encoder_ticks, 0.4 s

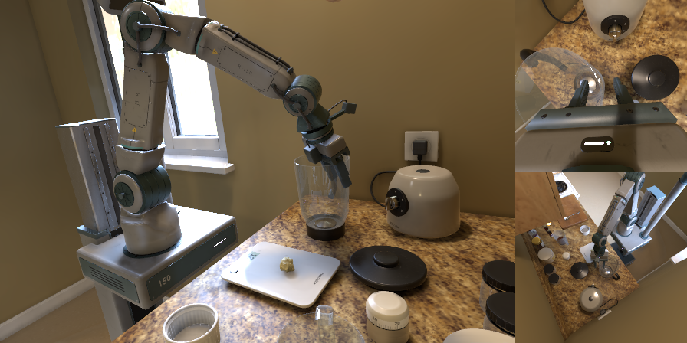R joints -7 14 17 113 20 38 -46, 496 241 168, 17 37 -91, 82 -56 -8, 46. Torso joints 549. Camera 769 -437 406, -58 77 -27, 81 57 -12
1969,2203,2241,3332,2275,2479,1527,46,549

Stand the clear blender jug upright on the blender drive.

1969,2207,2241,3335,2276,2473,1525,46,549
